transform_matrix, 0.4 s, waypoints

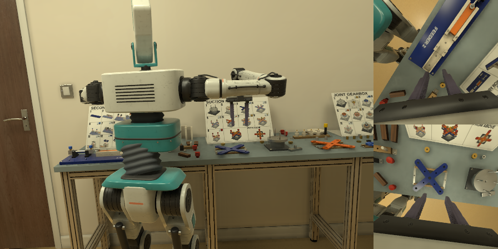R 369 -384 167, 0 0 -100, 23 -97 0, 60. L 326 152 106, -1 0 -100, 54 84 0, 44. Base. Camera -1052 -458 434, 95 24 -18, 24 -97 -5
right matrix: 0.974 0.226 -0.002 0.369 0.226 -0.974 -0.002 -0.384 -0.002 0.001 -1.000 0.167; gripper: 0.060
left matrix: -0.842 0.540 -0.006 0.326 0.540 0.842 0.003 0.152 0.007 0.000 -1.000 0.106; gripper: 0.044
base: 0.000 0.000 0.000

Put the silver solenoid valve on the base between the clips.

right matrix: 0.974 0.226 -0.001 0.369 0.226 -0.974 -0.001 -0.384 -0.001 0.000 -1.000 0.168
left matrix: -0.544 0.839 0.002 0.360 0.839 0.544 0.000 0.053 -0.001 0.001 -1.000 0.104
